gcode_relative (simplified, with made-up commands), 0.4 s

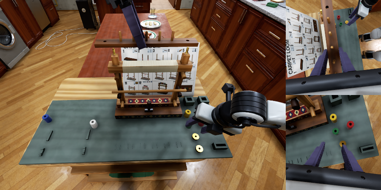R 405 -215 123, 31 9 -95, -36 -91 -20, 55. L 551 4 410, -2 -34 -94, -100 -2 3, 35. Base. Head 0 49. Camera 148 -1 612, 66 0 -75, 0 -100 0

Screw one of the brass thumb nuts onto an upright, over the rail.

T1 G91 G1 X-12.4 Y-21.3 Z-44.8 A-10.2 B0.8 C6.6 S49.6
T2 G91 G1 X19.3 Y-12.6 Z-7.8 A0.2 B-0.6 C-0.3 S24.0
